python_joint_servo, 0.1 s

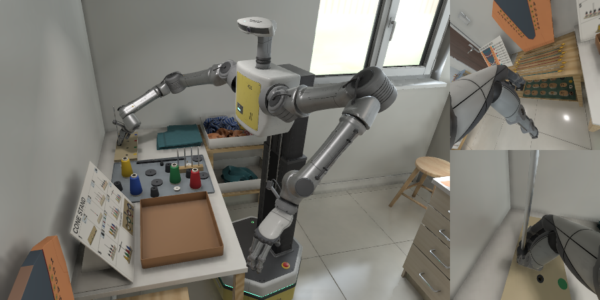R joints 43 64 -61 67 -146 71 -34, 639 -619 41, 45 -15 -88, -32 -95 -1, 20, tips 15 31 134, 25 67 135, 7 66 135, -11 45 64. L joints 35 121 -78 111 -113 15 -124, 378 618 214, 0 0 -100, -92 -40 0, 104, tips 9 10 133, 25 -112 135, 6 -113 135, -11 -113 131. Torso joints 771. Base. Camera 783 1188 948, -37 -79 -49, -91 41 2
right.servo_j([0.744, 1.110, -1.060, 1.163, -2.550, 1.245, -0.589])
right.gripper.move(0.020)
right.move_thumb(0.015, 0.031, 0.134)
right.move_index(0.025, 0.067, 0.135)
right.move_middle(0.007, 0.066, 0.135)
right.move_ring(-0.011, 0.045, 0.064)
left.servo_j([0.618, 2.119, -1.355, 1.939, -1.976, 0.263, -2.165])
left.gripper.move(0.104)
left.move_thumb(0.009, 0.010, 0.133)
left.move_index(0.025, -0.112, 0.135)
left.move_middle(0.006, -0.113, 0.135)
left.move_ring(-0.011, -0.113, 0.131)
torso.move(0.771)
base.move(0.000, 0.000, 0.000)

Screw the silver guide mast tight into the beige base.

right.servo_j([0.841, 0.931, -1.012, 0.862, -2.507, 1.495, -0.444])
right.gripper.move(0.005)
right.move_thumb(0.017, 0.049, 0.128)
right.move_index(0.024, 0.058, 0.132)
right.move_middle(0.006, 0.057, 0.131)
right.move_ring(-0.011, 0.046, 0.061)
left.servo_j([0.617, 2.118, -1.355, 1.938, -1.975, 0.262, -2.166])
